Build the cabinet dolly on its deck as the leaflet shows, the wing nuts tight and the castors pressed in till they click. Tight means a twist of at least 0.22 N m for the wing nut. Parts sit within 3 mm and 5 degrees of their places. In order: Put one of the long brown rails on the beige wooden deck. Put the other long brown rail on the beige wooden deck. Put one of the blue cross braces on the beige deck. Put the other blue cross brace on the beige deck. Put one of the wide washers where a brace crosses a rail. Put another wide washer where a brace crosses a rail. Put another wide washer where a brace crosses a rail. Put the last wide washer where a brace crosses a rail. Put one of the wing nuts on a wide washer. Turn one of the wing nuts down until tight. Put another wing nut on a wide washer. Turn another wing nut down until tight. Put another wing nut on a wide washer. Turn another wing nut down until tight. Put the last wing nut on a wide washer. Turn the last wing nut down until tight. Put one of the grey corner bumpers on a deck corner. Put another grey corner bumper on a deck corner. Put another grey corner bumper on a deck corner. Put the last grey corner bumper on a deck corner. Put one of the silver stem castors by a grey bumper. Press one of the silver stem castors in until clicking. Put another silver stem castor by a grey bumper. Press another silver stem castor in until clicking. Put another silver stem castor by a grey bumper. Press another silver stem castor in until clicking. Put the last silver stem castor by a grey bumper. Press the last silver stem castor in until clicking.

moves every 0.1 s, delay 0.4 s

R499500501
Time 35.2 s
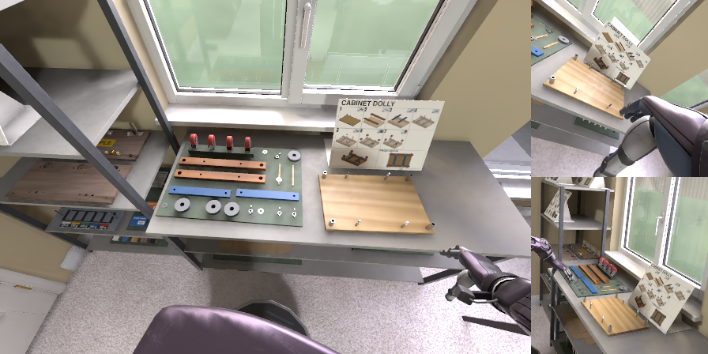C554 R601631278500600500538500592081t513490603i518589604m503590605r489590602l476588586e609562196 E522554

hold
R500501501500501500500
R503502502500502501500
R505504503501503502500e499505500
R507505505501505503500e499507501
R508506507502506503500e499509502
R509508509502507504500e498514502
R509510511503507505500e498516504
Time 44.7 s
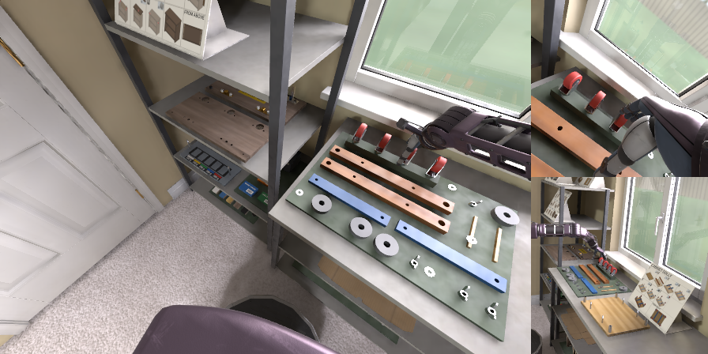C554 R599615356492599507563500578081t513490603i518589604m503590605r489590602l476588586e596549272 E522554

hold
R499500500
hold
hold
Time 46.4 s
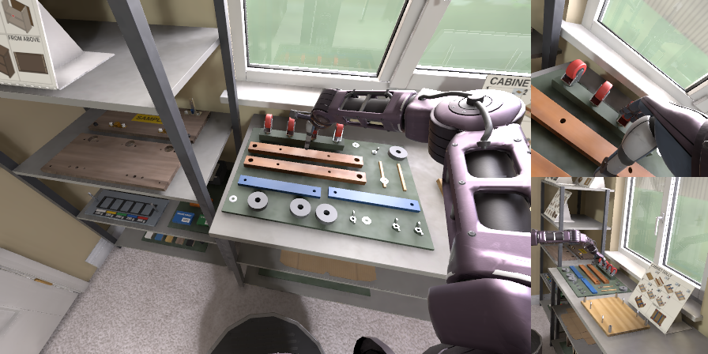C550 R518615390490599501511500599081t513490603i518589604m503590605r489590602l476588586e561548317 E490550

hold
hold
R491500499500499500500t500502501i500498501m500498500r500498500l500498501
R484500499500498500500t500512501i500488501m500488500r500488500l500491504
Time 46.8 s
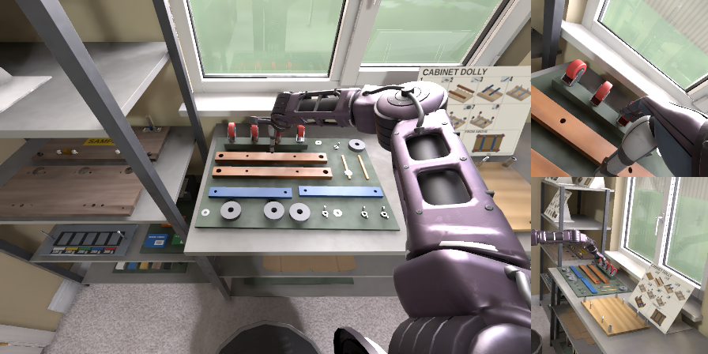C549 R504615391489599500502500600081t513490603i518589604m503590605r489590602l476588586e553548322 E485549

R482499500t500511501
R486499500500499500500t500513500i500488500m500488500r500489500l500494503
R492499499t500510500i500491500m500489500r500490500l500491503
Rt500510500i500495500m500496500r500493500l500494502
Rt500504500i500496500m500496500r500497500l501494501
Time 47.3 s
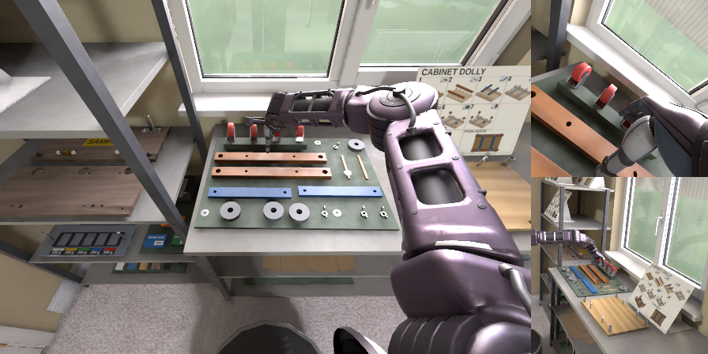C549 R499615392489599500501500600068t513499605i518579606m503581605r490580602l476581589e549549323 E485549

Rt500511500i500496500m500497500r500498500
Rt501523496i500488499m500493499
Rt500505500i500497500m500498500
Rt500492500i500503500
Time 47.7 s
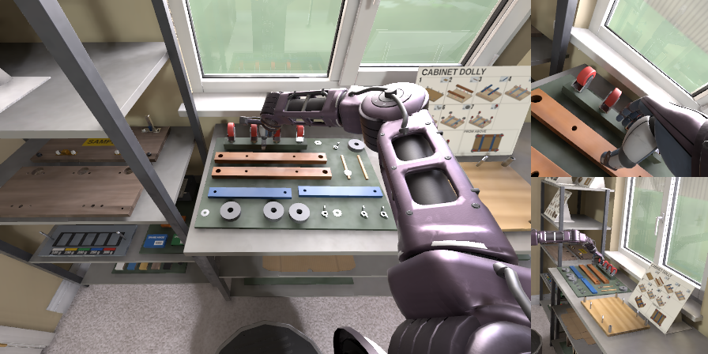C549 R497615392489599500500500600050t513509605i518571606m503572605r490572602l477573592e548549323 E485549

hold
hold
hold
hold
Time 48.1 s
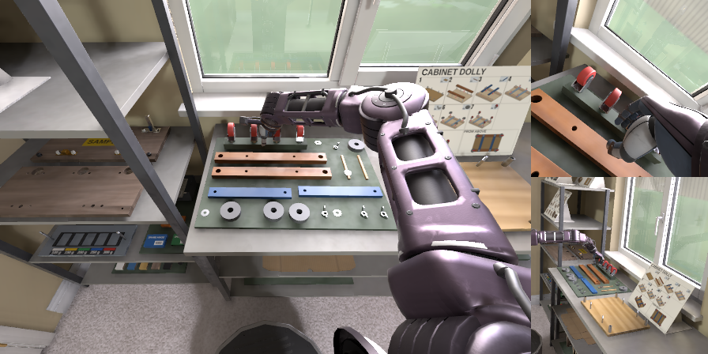C549 R497615392489599500500500600036t513519604i518566605m503568605r490571602l477572591e548549323 E485549

R500499500
hold
hold
hold
hold
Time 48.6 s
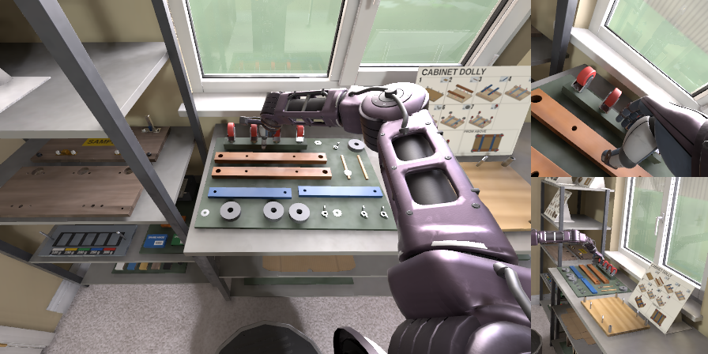C549 R497615392489599500500500600047t513510604i518570605m503569605r490570602l477572591e548549323 E485549

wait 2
R505509498
R510519498500501500500
R512528498500502500500
R509531499
R504528499e496514500
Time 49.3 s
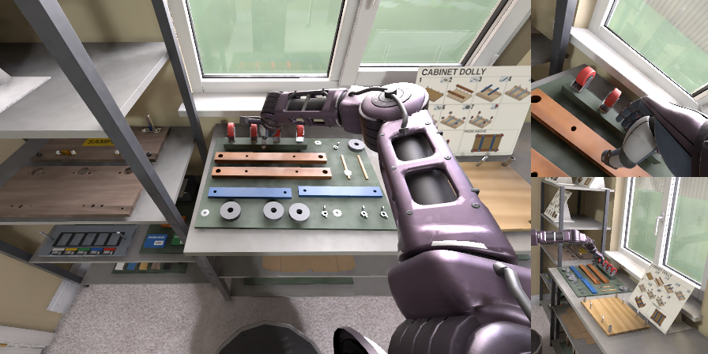C549 R498616392489599500500500600047t513510604i518570605m503569605r490570602l477572591e549550323 E485549

R501523499
R500517498
R500512498
R499506499
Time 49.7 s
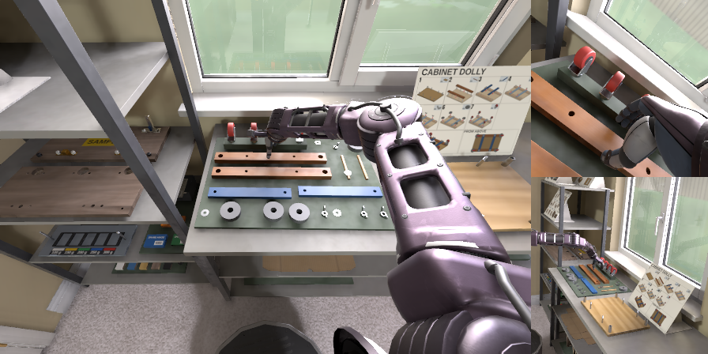C549 R501628392489599500502500600047t513510604i518570605m503569605r490570602l477572591e549557323 E485549

hold
hold
R500499499t500506500i500495500m500495500r500495500l500494500
hold
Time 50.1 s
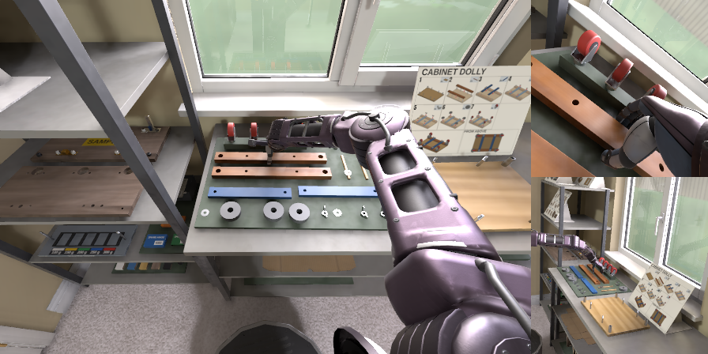C549 R502634391489599500502500600047t513510604i518570605m503569605r490570602l477572591e547560323 E485549

Ri500495500m500495500r500495500l499494500
Rt500504500i500495500m500495500r500495500l499495500
Rt500499500i500495500m500499500r500495500l500494500
Rt500505499i500497499m500499499r500494500l500496500
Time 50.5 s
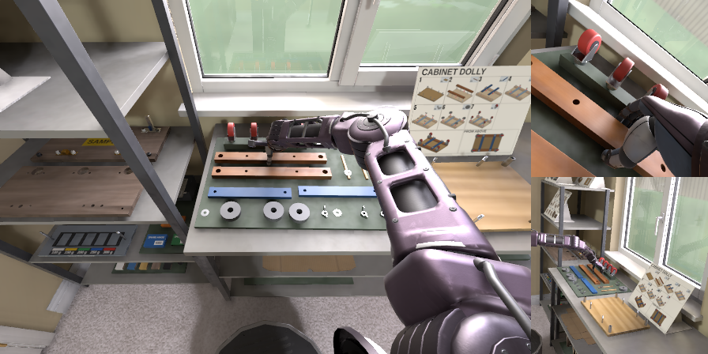C549 R502634391489599500502500600040t513513604i518566605m503566605r490567602l477568592e547560323 E485549

Rt501516497i500494499m500497499r500498499
Rt502527493i500490498m500494498r500497499
Rt502528492i500489497m500494498
Rt502528492i499486497m500492498l500498500
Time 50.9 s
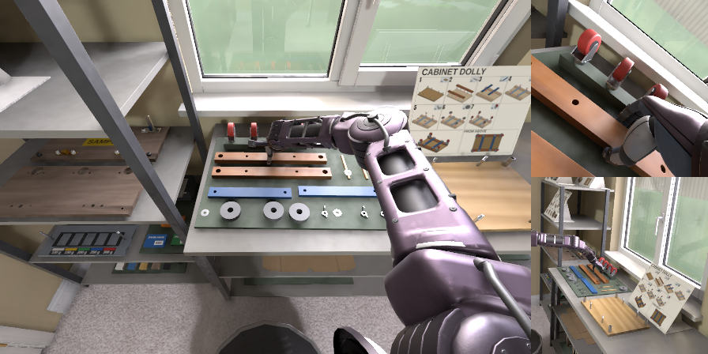C549 R502634391489599500502500600038t513513604i518563605m503564605r490562603l477562592e547560323 E485549

hold
hold
Ri500486497
R500497499l501498500
R500488499
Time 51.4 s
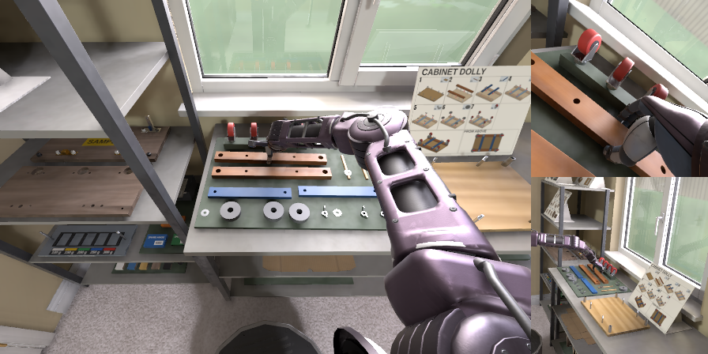C549 R502634391489599500502500600035t513516604i517563605m503563605r489563602l476562592e547560323 E485549

R500475499
R504464499500498500500
R510458498500494499500
R521455498500489499500e529473492
R529453498500485500500t500527492l500499500e534473489
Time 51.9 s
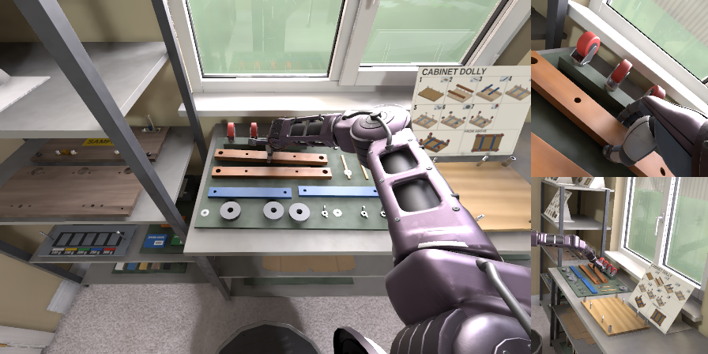C549 R502630391489599500502500600034t514516604i517563605m503563605r489563602l477561592e549557323 E485549

R531458498500485500500
R527464498500487500500
R519473499500490500500
R512481499500493500500
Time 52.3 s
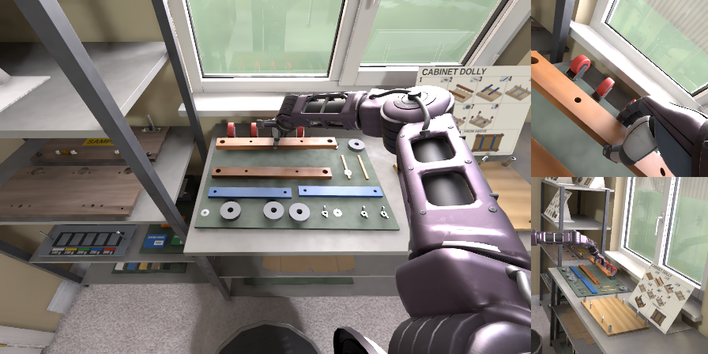C549 R510612391490599499488500599034t514516604i517563605m503563605r489563602l477561592e560547320 E485549

R506490499
Rt499527492
hold
hold
